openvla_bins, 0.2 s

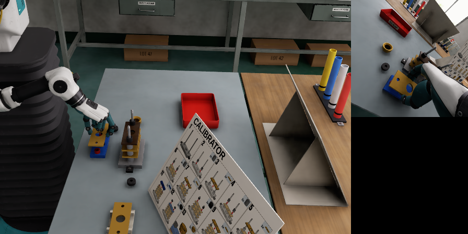R -268 52 1321, -4 84 54, 100 4 0, 46, tips 15 16 124, 24 77 125, 6 77 126, -10 42 56, -22 42 51. Base. Camera 1683, 3 -81 -58

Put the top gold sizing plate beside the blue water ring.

128 135 133 128 128 128 84 128 128 128 128 128 128 128 128 128 128 128 128 128 128 128 128 128 128
